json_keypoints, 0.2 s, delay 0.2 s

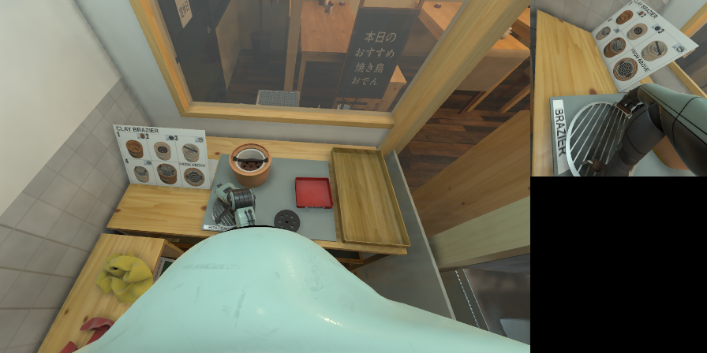R 496 120 57, 0 -1 -100, 85 52 -1, 115, tips 20 -26 140, 28 131 146, 5 132 147, -16 126 146. Camera 100 -7 876, 55 -6 -84, -10 -99 0
{"arm": {"points": [496.0, 120.6, 177.3, 438.2, 84.3, 57.7, 553.5, 154.9, 57.0], "thumb": [20.0, -26.2, 140.4], "index": [27.7, 131.4, 145.7], "middle": [5.3, 131.7, 146.8], "ring": [-16.0, 125.6, 145.5]}}

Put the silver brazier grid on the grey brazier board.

{"arm": {"points": [495.7, 120.6, 171.3, 438.4, 84.2, 51.4, 553.5, 155.1, 51.1], "thumb": [18.5, -18.1, 142.7], "index": [26.7, 117.7, 149.9], "middle": [5.3, 126.0, 147.8], "ring": [-15.4, 123.9, 146.0]}}
